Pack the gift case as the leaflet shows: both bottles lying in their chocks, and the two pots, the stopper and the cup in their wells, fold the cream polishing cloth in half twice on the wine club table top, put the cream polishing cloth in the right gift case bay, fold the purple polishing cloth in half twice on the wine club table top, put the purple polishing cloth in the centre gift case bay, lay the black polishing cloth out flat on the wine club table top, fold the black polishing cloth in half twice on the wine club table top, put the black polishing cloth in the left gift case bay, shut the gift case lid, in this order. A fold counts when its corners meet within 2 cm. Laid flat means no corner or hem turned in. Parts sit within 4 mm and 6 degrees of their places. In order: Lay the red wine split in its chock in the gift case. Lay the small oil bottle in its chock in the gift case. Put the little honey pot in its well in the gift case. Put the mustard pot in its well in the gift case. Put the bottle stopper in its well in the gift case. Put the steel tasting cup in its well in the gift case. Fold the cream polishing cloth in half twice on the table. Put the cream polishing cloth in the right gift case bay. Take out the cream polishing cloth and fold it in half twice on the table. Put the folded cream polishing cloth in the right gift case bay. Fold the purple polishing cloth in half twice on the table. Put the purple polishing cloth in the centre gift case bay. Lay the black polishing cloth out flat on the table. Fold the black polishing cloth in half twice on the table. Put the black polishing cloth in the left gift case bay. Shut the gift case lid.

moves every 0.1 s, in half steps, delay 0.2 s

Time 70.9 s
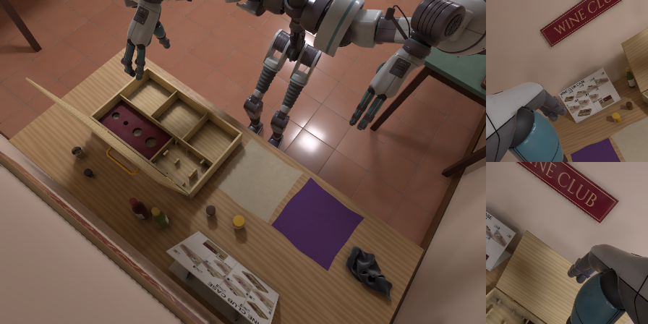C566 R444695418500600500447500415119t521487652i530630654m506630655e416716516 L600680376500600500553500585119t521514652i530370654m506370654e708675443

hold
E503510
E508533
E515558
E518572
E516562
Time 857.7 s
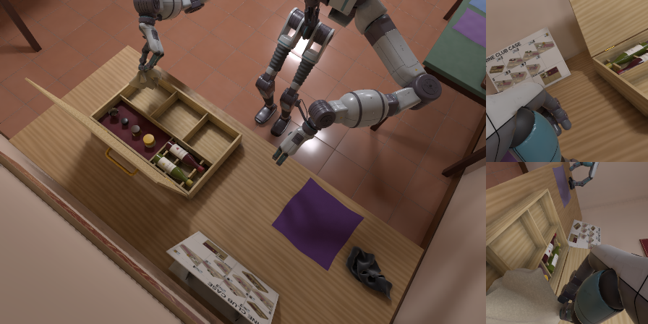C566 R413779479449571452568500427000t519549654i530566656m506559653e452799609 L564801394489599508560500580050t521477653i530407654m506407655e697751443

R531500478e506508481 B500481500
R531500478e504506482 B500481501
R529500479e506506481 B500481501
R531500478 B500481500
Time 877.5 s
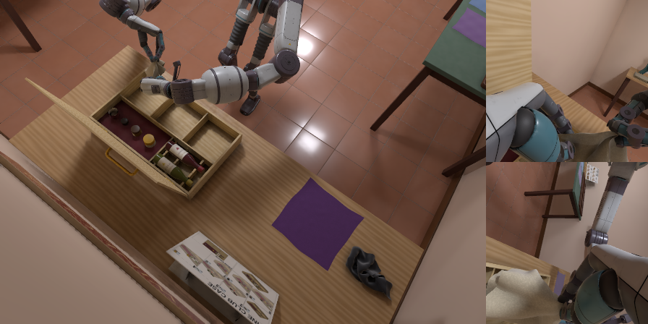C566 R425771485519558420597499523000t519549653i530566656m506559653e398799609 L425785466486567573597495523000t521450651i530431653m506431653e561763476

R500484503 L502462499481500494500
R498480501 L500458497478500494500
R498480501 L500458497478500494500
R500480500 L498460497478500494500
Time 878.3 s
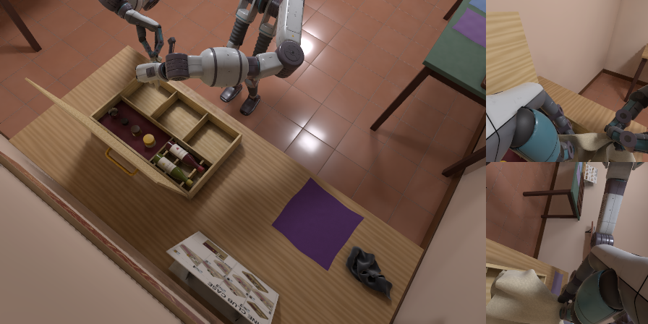C566 R425763485519558420597499523000t519549653i530566656m506559653e397796607 L425771464492585552597494525000t521450651i530431653m506431653e561748472

R500492500 L500480500488500497500
R499494498t503508497i500494497m500504500 L500488500
Rt503497499i500507500m500510501
Rt502489500i500514501m500517503
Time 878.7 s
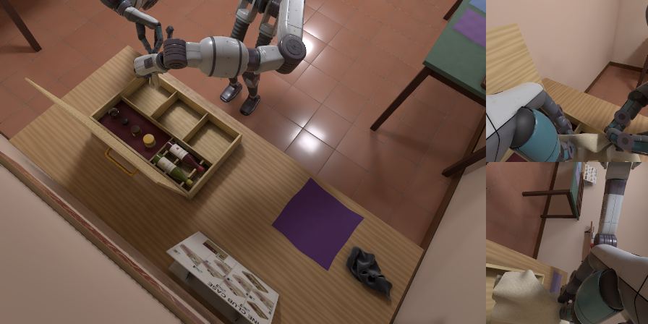C566 R425761485519558420597499523000t519549653i530566656m506559653e396794606 L425765463495590542597494525000t521450651i530431653m506432653e561741471

Rt502487500i500512499m500516501
hold
Rt500496500i500501498 L500500500
hold
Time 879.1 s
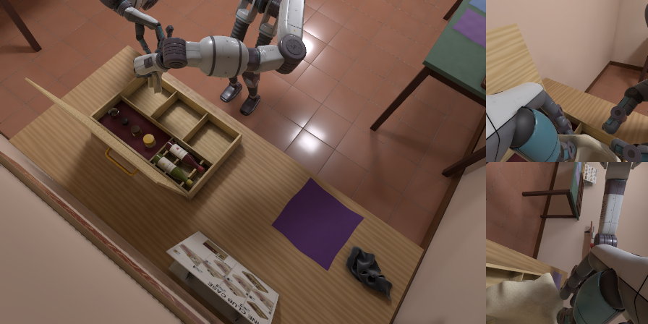C566 R425761485519558420597499523017t521539653i530578655m506576655e396794605 L425765463495590542597494525000t521450651i530431653m506432653e561740471

Rt500499500i500501500m500502500
Rt500495500i500505500m500505500
Rt500492500i500509500m500508500
Rt500492500i500508500m500508500
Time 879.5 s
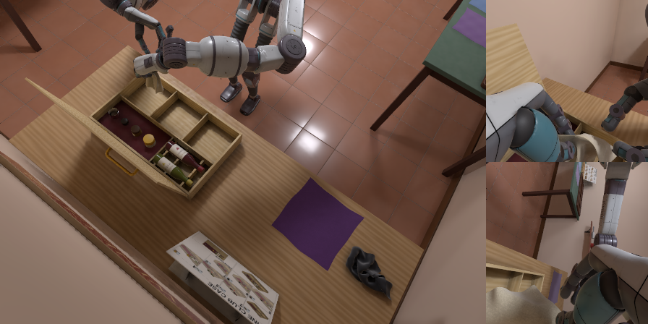C566 R425761485519558420597499523022t521537653i530579654m506579654e396794605 L425765463495590542597494525000t521450651i530431653m506432653e561740471

hold
Rt500497500
Ri500501500
Rt500495500i500504500m500504500
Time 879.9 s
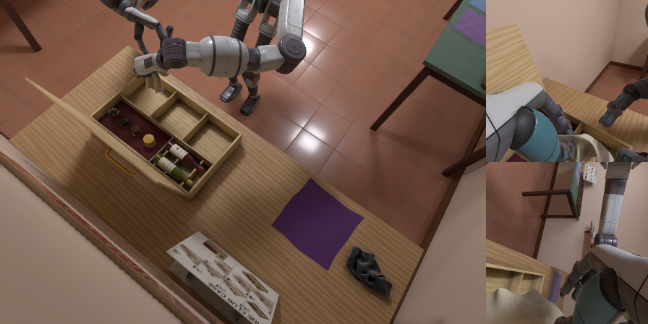C566 R425761485519558420597499523039t521529653i530587654m506588654e396794605 L425765463495590542597494525000t521450651i530431653m506432653e561740471

Rt500492500i500508500m500507500
Rm500507500
hold
hold
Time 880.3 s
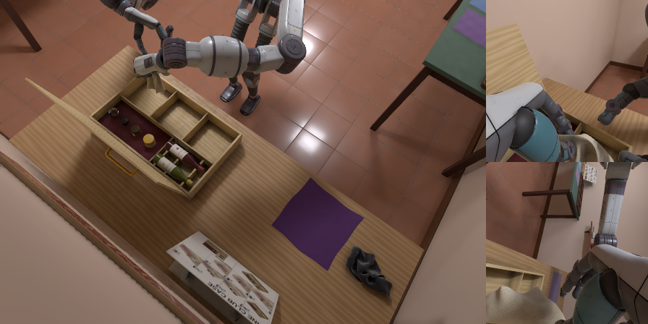C566 R425761485519558420597499523050t521523653i530593654m506593654e396794605 L425765463495590542597494525000t521450651i530431653m506432653e561740471

hold
hold
R500498503
R498492511
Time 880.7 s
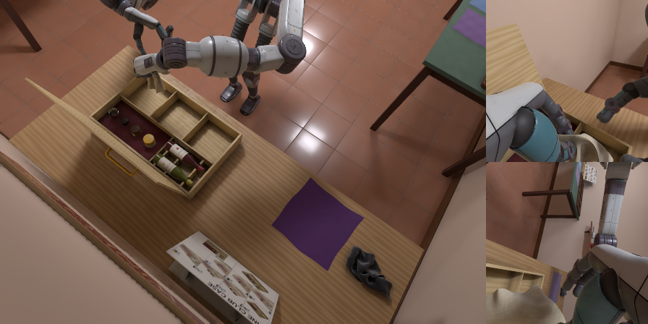C566 R425761485519558420597499523055t521520653i530596654m506596654e396794605 L425765463495590542597494525000t521450651i530431653m506432653e561740471

R494486519
R493482525
R493482527
R494482529
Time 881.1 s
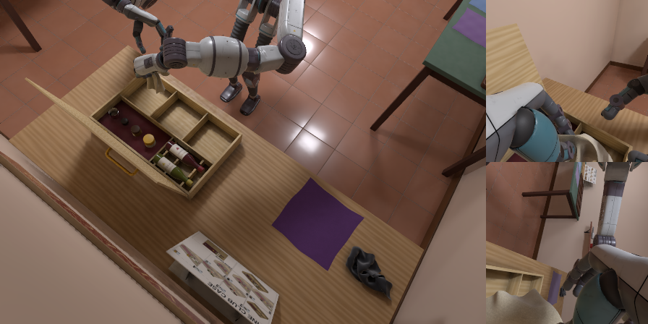C566 R425759487519558420597500522055t521520653i530596654m506596654e395794607 L425765463495590542597494525000t521450651i530431653m506432653e561740471

R494482526
R496488515
hold
hold
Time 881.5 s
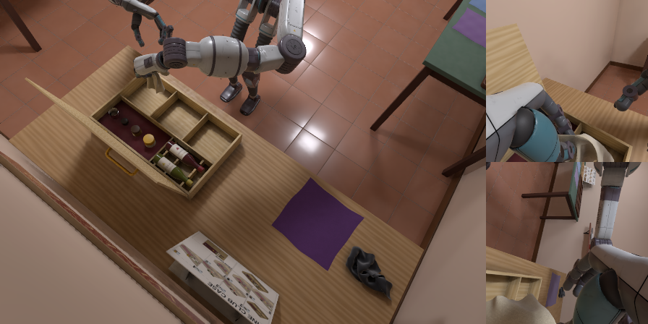C566 R424755493519557420597500522055t521520653i530596654m506596654e393793610 L425765463495590542597494525000t521450651i530431653m506432653e561740471

hold
hold
R495500504504506495500 L501498502497498500500
R489500505508512487500 L501498502496496498500
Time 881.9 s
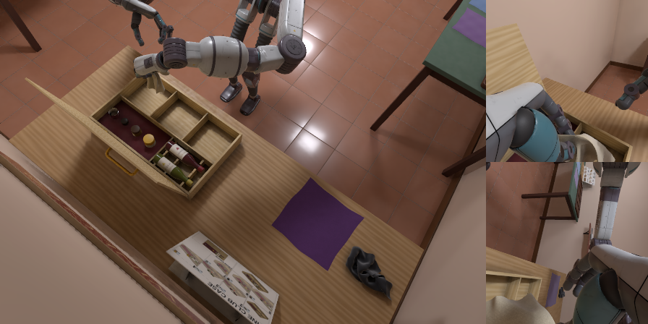C566 R423755493519558420597499523055t521520653i530596654m506596654e393793610 L425765463495590542597494525000t521450651i530431653m506432653e561740471

R485500506513516481500 L500498503494494499500
R482500506515520477500 L501498504493492497500
R480500507516522474500 L502498503493490497500
R480500507516522474500 L502496503492490499500
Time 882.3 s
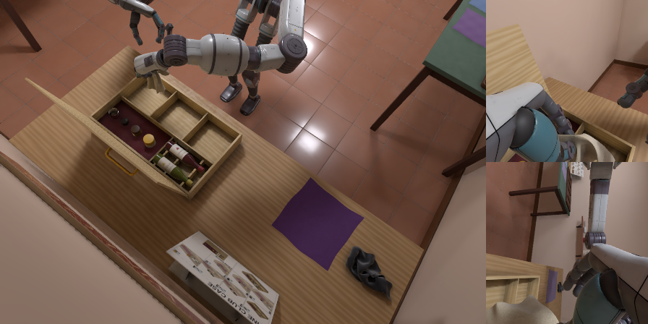C566 R421755494518561423598488513055t521520653i530596654m506596654e393794611 L425765463494592539596494528000t521450651i530431653m506432653e562739471

R480500507516522474500 L502498503490492497500
R479500505517522476500 L501498502492492496500
R479502505517522476500 L501498502492490496500
R479502505516522474500 L500498503492490499500
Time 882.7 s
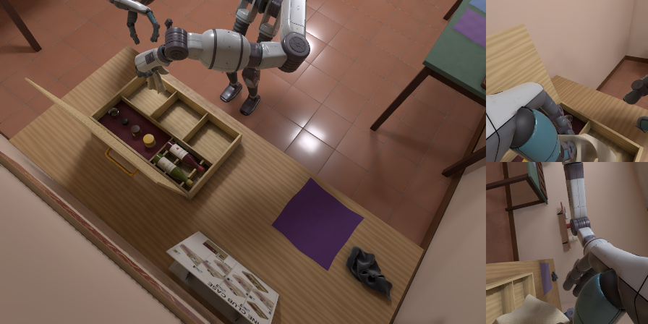C566 R417755496518567428595470495055t521520653i530596654m506596654e393796615 L426764464494594533593494535000t521450651i530431653m506432653e564737471

R481502504516522474500 L500496503492492499500
R481502504516522474500 L501498502493492497500
R481500504516522474500 L502496503492490496500
R479502505516522474500 L502498503492490496500
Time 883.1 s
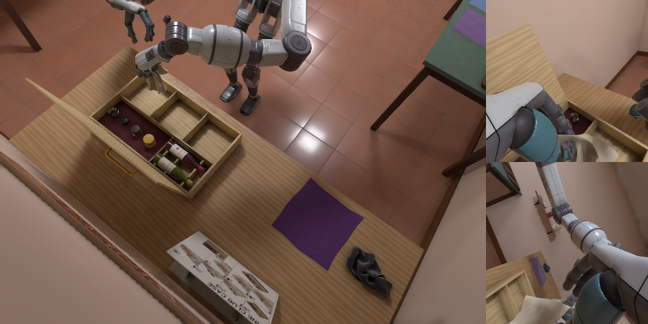C566 R413756497520572434586455476055t521520653i530596654m506596654e393798619 L426764464493596528591494542000t521450651i530431653m506432653e565735470

R480500507517522476500 L501496504492490499500
R480500507517522476500 L500498503492492499500e502482499
R479500505517522476500 L501498502492492496500
R479502505516524474500 L502498503492492496500
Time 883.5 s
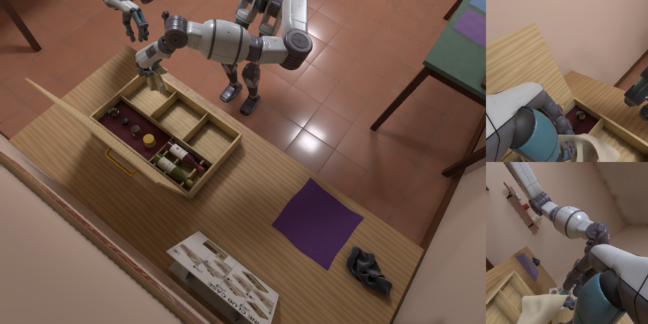C566 R409756498523576439571444458055t521520653i530596654m506596654e393799622 L426764464493597522587495548000t521450651i530431653m506432653e566733470

R479502505514524475500 L501500504492490496500
R479504505515522477500 L501498502492490499500
R480504502517522476500 L501496504493490497500
R482506498516522474500 L502498503492492496500
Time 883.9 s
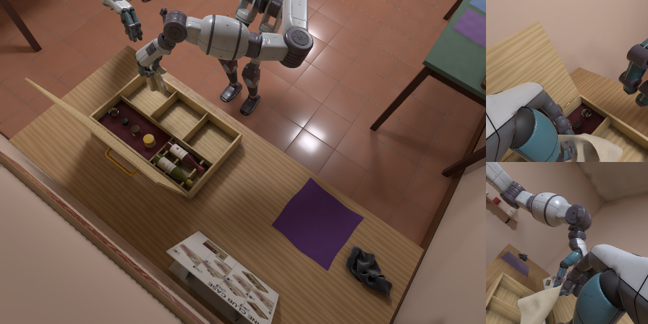C566 R405757499528578444552439441055t521520653i530596654m506596654e392800627 L426764464495599516584496554000t521450651i530431653m506432653e565729470

R485510496516522474500 L500500503491492494500
R484510494517522476500 L501500502491492494500
R485512496517522476500 L500498503494492495500
R485512496516524474500 L500496503494490495500
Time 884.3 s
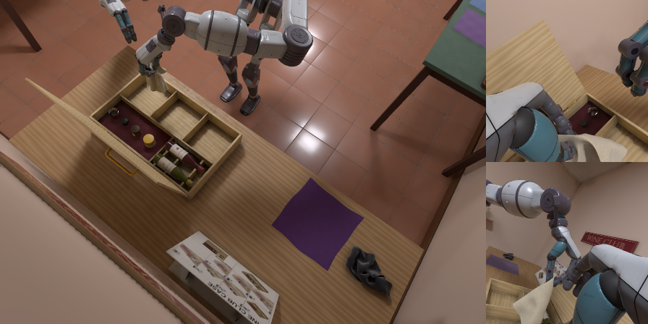C566 R401758499534579449530439427055t521520653i530596654m506596654e392801630 L427763465496599510580497560000t521450651i530431653m506432653e564727470

R485514496517524476500 L500496503493490493500
R484512494515522477500 L500496503493492493500
R485512493515522477500 L498498501494492495500
R486514495516522474500 L500500500494492495500
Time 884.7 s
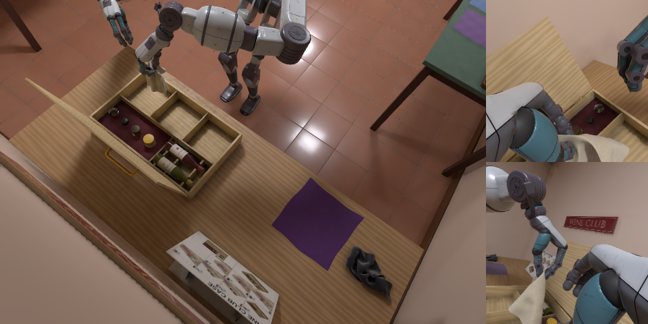C566 R399760499541578453507446416055t521520653i530596654m506596654e392802633 L427763465500600505576497565000t521450651i530431653m506432653e562725470

R486512495517522476500 L500498503491492494500
R484514494517524476500 L501498504491492494500
R484512494517524476500 L499498506494492495500
R485514493517522476500 L500498503494490495500
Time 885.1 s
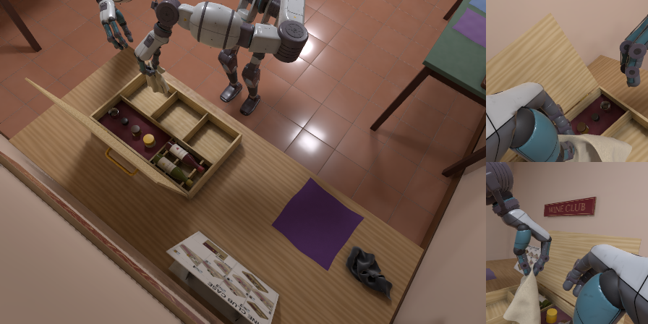C566 R396763497548576455485457411055t521520653i530596654m506596654e392802634 L427762465503600500572497569000t521450651i530431653m506432653e559723471

R485512493517522476500 L498498501493490493500
R486514495517522476500 L500498500493492493500
R486514495517522476500 L498498501493492493500e484482504
R486514495517522476500 L500498503492492496500e484482504
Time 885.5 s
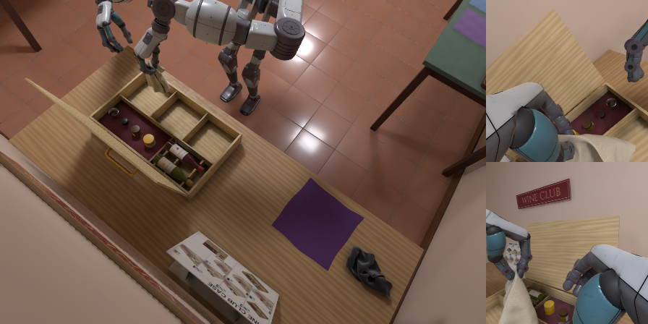C566 R393765496554572456464473411055t521520653i530596654m506596654e392802634 L427762465508600496567498574000t521450651i530431653m506432653e556721471

R486512495517524476500 L500498503492492496500
R488514497515522477500 L501502502493492493500
R489508495512518482500 L500498503494492495500
R492506496509512489500
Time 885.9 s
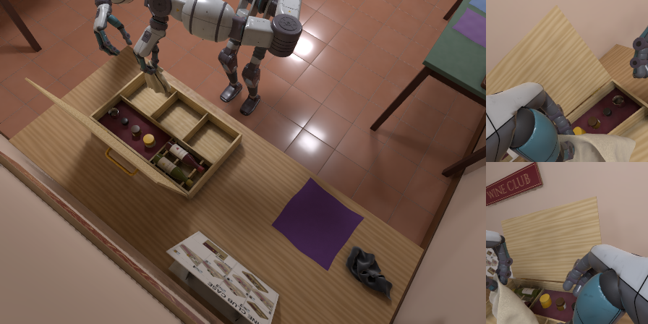C566 R390768495559567455446491416055t521520653i530596654m506596654e392802634 L427762466511599491563500578000t521450651i530431653m506432653e553718472

R496504498505506494500 L500500500499498498500
hold
L500500500
hold
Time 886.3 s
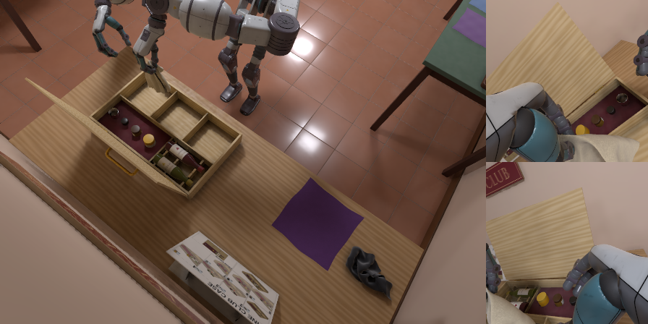C566 R389769495562564454440500420055t521520653i530596654m506596654e393802632 L427762466514598489560500580000t521450651i530431653m506432653e550716473

hold
hold
hold
hold
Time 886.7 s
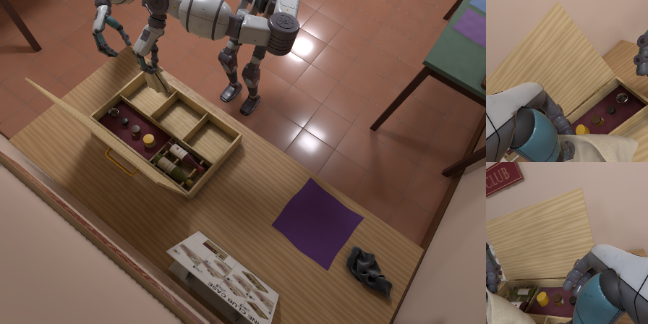C566 R389769495562564454440500420055t521520653i530596654m506596654e393802632 L427762466514598489560500580000t521450651i530431653m506432653e550716473

hold
hold
hold
hold
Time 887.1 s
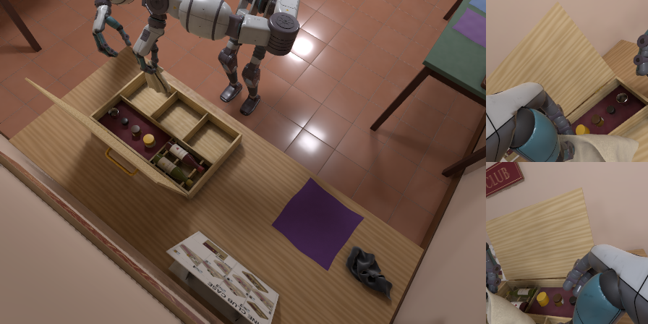C566 R389769495561564454440500420055t521520653i530596654m506596654e393802632 L427762466514598489560500580000t521450651i530431653m506432653e550716473

hold
hold
hold
hold
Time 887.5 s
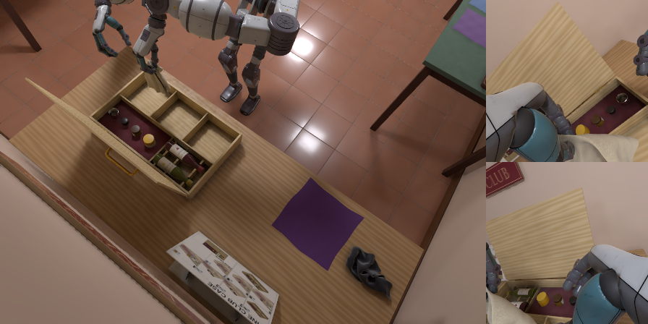C566 R389769495561564454440500420055t521520653i530596654m506596654e393802632 L427762466514598489560500580000t521450651i530431653m506432653e550716473

hold
hold
R508500504499496508500
R515502507498494518500
